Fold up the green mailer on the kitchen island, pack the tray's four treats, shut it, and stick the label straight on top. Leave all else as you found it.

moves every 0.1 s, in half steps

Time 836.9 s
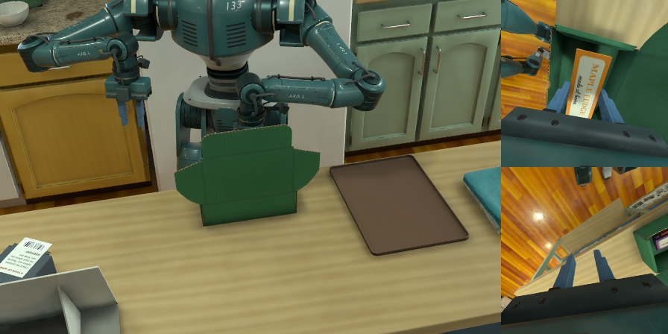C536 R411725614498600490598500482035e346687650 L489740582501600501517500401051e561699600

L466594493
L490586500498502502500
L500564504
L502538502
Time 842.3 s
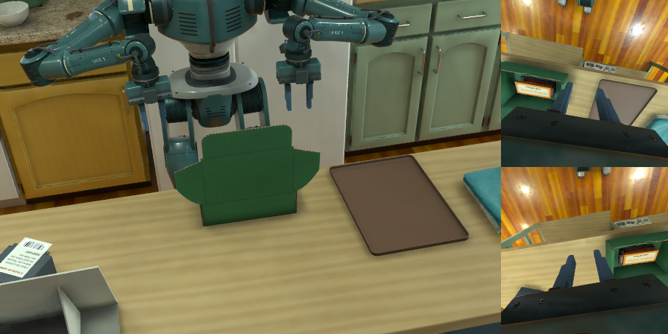C536 R429722602507599489596496529035e354687629 L524721618500600490599501512039e584687668

R517476375489446480500 L529470375496526504500
R518480385487440477500 L527472377496538506500
R518480397485436475500 L527474377494550508500
R518480407485436475500 L527474383492560508500
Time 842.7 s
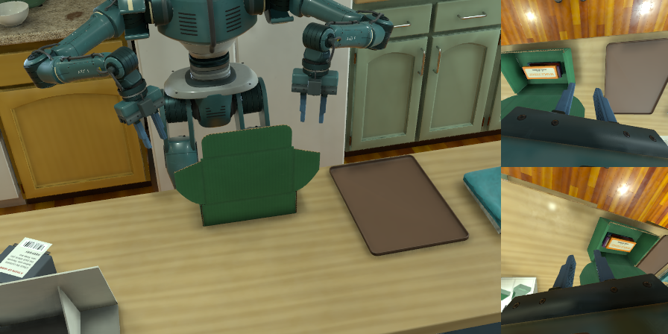C536 R432718579529595489572486568035e357687627 L530715592492599489598506482035e578685658

R515482417487438475500 L522476401490564508500
R515484421487438475500 L515476419490566510500
R515484425485436475500 L511480432492566510500
R515484431485436475500 L506482440492566510500
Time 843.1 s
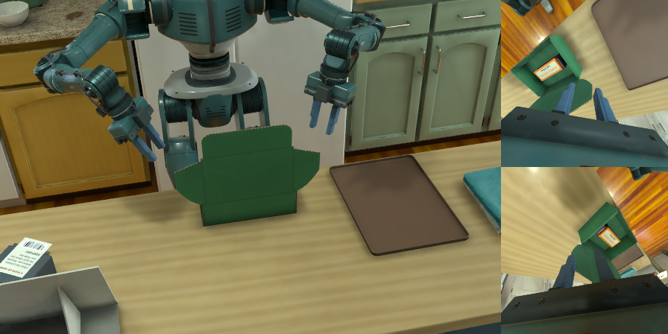C536 R435715564547588498536483592035e365688621 L533711577481598489581510443035e571682650

R514486437487438475500 L504486448492566510500
R516486443487440477500 L502488456492566510500
R518488455489452482500 L497492466492566510500
R517492469490466488500 L493496474492562508500
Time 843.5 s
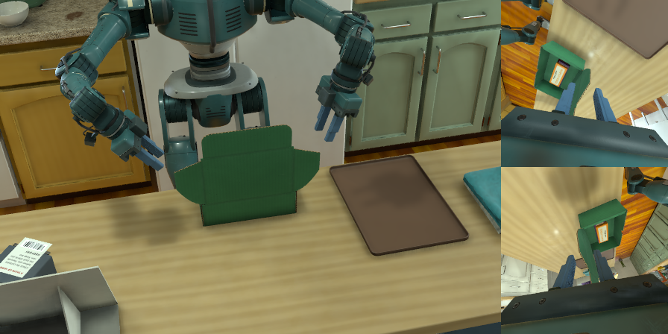C536 R439712551560579515490490599035e382684613 L534708567468595498538511408035e561677642

R511496482494482494500 L489500482492550506500
L487502485494538504500
L492504492496520502500
hold
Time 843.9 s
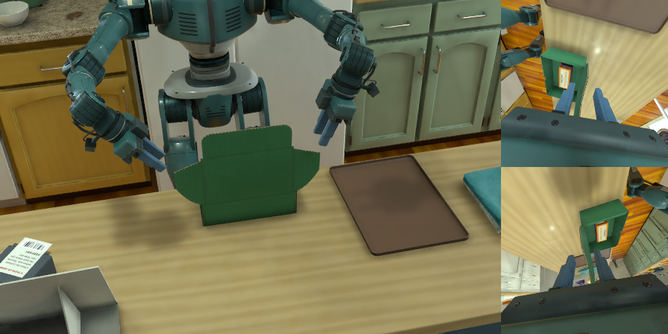C536 R440711549560578516484492598035e387682611 L531709565466594502516508402035e553674637

L500500500500500500500
hold
L500500500
hold
hold
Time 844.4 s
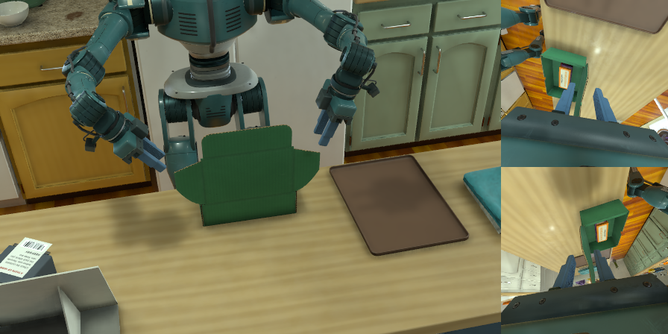C536 R440711549560578516484492598035e387682611 L531709565466594502516508402035e553674637

hold
L502500498
hold
L500500500
hold
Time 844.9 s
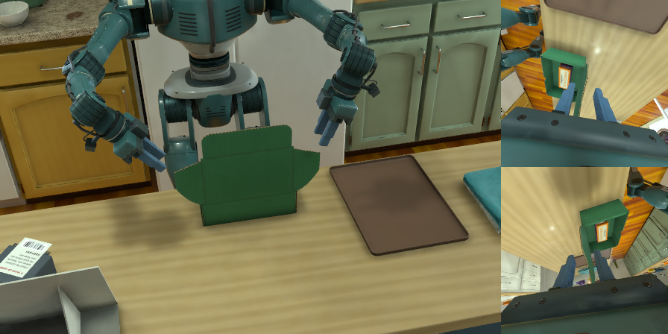C536 R440711549560578516484492598035e387682611 L532709565466594502516508402035e553674637

hold
R514516503 L492520500
R528534505 L484542497e502518502
R534546509500498500500 L482550497
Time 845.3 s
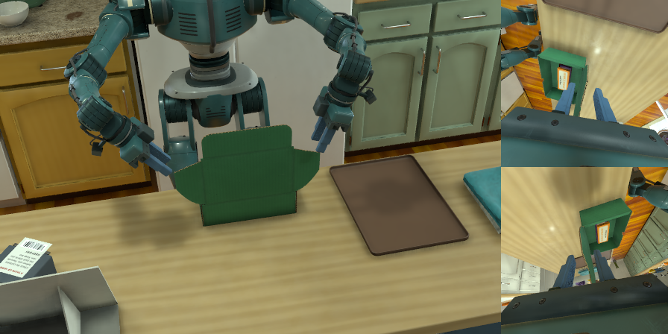C536 R444716550560578516484492598035e388684612 L530715564466594502516508402035e553676637

R532544511e502522504 L482548501
R530540511e500516504 L482546503
R524534509e502516502 L486542501
R516520505 L492526500
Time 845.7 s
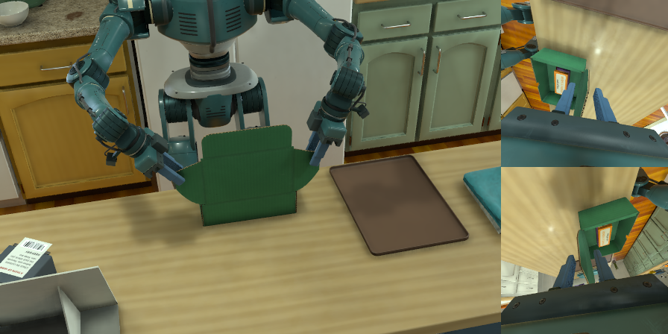C536 R450724552560578517484491598035e389688612 L526724565466594502516508402035e553682638

R506506500
hold
hold
hold
hold
